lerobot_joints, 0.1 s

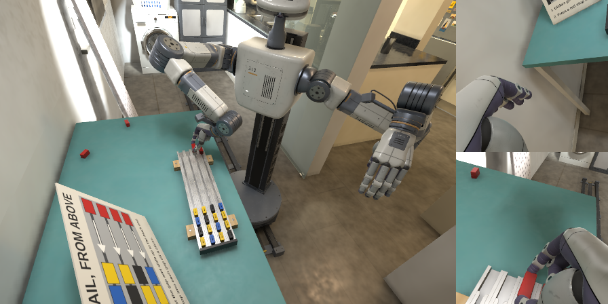R joints 106 8 -120 107 -74 104 51, 421 -125 61, 36 -30 -88, -63 -77 1, 17, tips 15 25 124, 15 68 125, 7 45 63, -10 43 56, -22 42 51. L joints -10 75 48 119 81 -95 18, 406 464 240, 0 0 -100, -100 0 0, 96, tips 15 12 123, 21 -106 124, 4 -106 125, -13 -107 122, -28 -104 102. Torso joints 655. Base. Camera 973 348 663, -66 -37 -66, -54 84 7
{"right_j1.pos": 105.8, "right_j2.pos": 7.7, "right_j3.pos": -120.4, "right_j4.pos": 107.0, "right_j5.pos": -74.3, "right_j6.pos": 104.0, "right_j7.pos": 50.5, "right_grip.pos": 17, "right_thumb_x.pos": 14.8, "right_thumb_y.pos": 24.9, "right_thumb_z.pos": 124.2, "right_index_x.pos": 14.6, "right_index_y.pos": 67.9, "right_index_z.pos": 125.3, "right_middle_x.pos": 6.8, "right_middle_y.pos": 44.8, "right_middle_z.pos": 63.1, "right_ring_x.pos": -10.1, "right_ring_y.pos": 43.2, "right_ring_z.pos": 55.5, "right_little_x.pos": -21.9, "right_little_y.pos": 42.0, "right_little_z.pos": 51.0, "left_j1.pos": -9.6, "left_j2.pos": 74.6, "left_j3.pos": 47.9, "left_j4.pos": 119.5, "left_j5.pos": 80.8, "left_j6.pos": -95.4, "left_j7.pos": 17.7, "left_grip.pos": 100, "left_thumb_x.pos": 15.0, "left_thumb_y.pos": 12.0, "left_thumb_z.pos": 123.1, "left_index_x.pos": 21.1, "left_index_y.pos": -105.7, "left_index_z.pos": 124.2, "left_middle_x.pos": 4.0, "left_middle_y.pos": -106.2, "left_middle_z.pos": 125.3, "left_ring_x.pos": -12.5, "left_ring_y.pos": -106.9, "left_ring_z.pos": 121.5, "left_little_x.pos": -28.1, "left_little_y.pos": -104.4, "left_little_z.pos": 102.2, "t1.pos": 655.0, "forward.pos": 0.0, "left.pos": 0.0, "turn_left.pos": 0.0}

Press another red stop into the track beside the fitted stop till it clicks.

{"right_j1.pos": 105.0, "right_j2.pos": 7.5, "right_j3.pos": -120.8, "right_j4.pos": 106.5, "right_j5.pos": -74.5, "right_j6.pos": 103.6, "right_j7.pos": 50.7, "right_grip.pos": 2, "right_thumb_x.pos": 16.2, "right_thumb_y.pos": 45.2, "right_thumb_z.pos": 119.2, "right_index_x.pos": 17.7, "right_index_y.pos": 47.8, "right_index_z.pos": 119.4, "right_middle_x.pos": 6.8, "right_middle_y.pos": 44.9, "right_middle_z.pos": 63.1, "right_ring_x.pos": -10.3, "right_ring_y.pos": 43.5, "right_ring_z.pos": 55.3, "right_little_x.pos": -21.4, "right_little_y.pos": 42.0, "right_little_z.pos": 51.0, "left_j1.pos": -9.6, "left_j2.pos": 74.5, "left_j3.pos": 47.9, "left_j4.pos": 119.5, "left_j5.pos": 80.8, "left_j6.pos": -95.4, "left_j7.pos": 17.7, "left_grip.pos": 100, "left_thumb_x.pos": 15.0, "left_thumb_y.pos": 12.0, "left_thumb_z.pos": 123.1, "left_index_x.pos": 21.1, "left_index_y.pos": -105.6, "left_index_z.pos": 124.2, "left_middle_x.pos": 4.0, "left_middle_y.pos": -106.2, "left_middle_z.pos": 125.3, "left_ring_x.pos": -12.6, "left_ring_y.pos": -106.9, "left_ring_z.pos": 121.5, "left_little_x.pos": -28.2, "left_little_y.pos": -104.4, "left_little_z.pos": 102.2, "t1.pos": 655.1, "forward.pos": 0.2, "left.pos": 0.1, "turn_left.pos": 0.0}
